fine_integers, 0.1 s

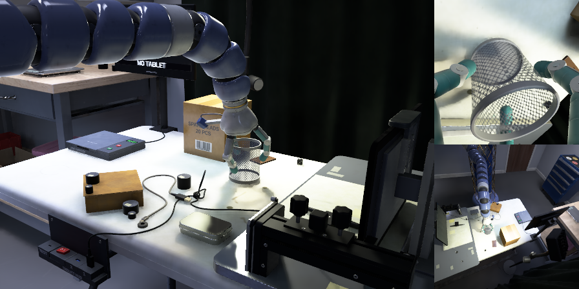R 1029 -249 41, 32 -2 -95, 94 -6 32, 75, tips 0 -48 147, 38 22 146, -39 21 146. Camera 173 -734 392, 79 53 -31, 56 -83 2
102871,-24857,4104,21034,19761,3320,7509,0,-4829,14671,3848,2172,14649,-3858,2149,14632

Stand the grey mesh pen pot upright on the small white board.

102919,-24819,6655,21019,19757,3339,6032,0,-3540,14478,2003,1147,14192,-2060,1255,14234
